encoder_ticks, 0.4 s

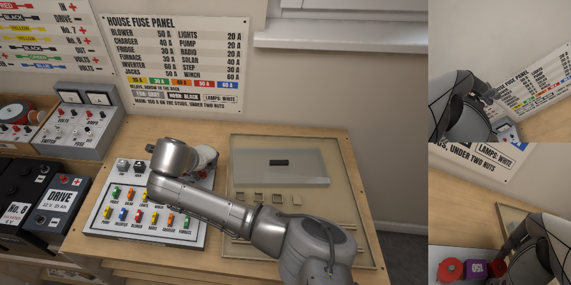R joints 48 25 -66 85 18 -92 104, 694 -121 57, 0 1 -100, 79 -62 -1, 15, tips 15 29 134, 17 73 135, 7 47 73, -11 43 65. L joints 98 41 -49 93 70 -105 66, 688 70 619, 0 0 -100, -100 0 0, 104, tips 9 10 133, 25 -112 135, 7 -113 135, -11 -113 131. Torso joints 834. Base. Camera 257 -187 711, 65 4 -76, 2 -100 -3
2597,2333,1298,3013,2254,1001,3232,15,15,29,134,17,73,135,7,47,73,-11,43,65,3164,2519,1494,3110,2840,851,2795,104,9,10,133,25,-112,135,7,-113,135,-11,-113,131,834,0,0,2048

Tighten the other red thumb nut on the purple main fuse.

2594,2372,1282,3050,2256,1077,3151,16,15,29,134,17,74,135,7,47,73,-11,43,65,3165,2518,1494,3110,2840,851,2795,104,9,10,133,25,-112,135,7,-113,135,-11,-113,131,834,0,0,2048
